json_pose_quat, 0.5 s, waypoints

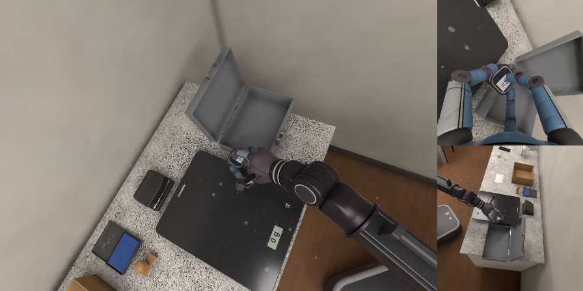R 464 -762 116, 52 -66 -54, -52 -75 42, 29, tips 0 -33 147, 1 0 143, -30 19 146. Camera 468 -533 726, 5 -42 -91, -93 31 -19
{"arm": {"position": [0.464, -0.762, 0.116], "rotation": [0.314, 0.860, -0.168, 0.365], "gripper": 0.029, "thumb": [0.000, -0.033, 0.147], "index": [0.001, 0.000, 0.143], "middle": [-0.030, 0.019, 0.146]}}

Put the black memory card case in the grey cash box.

{"arm": {"position": [0.368, -0.876, 0.094], "rotation": [0.301, 0.874, -0.214, 0.315], "gripper": 0.014, "thumb": [0.000, -0.028, 0.145], "index": [0.000, 0.001, 0.142], "middle": [-0.024, 0.011, 0.144]}}
